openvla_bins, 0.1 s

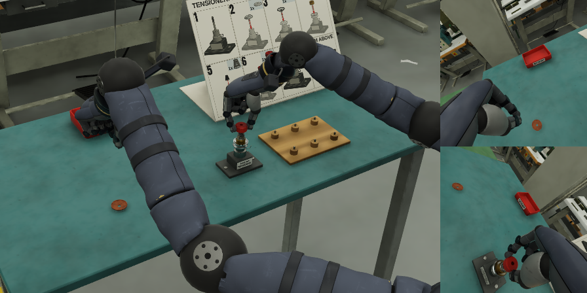R 44 -46 1350, -2 82 58, -92 -24 30, 5, tips 3 32 124, 25 59 126, 6 45 70, -10 41 63, -21 41 56. L -192 -13 1168, 10 73 67, 67 45 -59, 0, tips 14 -42 125, 17 -52 126, 7 -45 65, -10 -43 57, -22 -42 52. Base. Camera 852, 3 -82 -58

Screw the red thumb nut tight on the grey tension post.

128 128 128 128 128 128 0 130 128 127 127 129 128 128 128 128 128 128 128 128 128 128 128 128 128 128 128 128 1 128 128 128 128 128 128 128 128 128 128 128 128 128 128 128 128 128 128
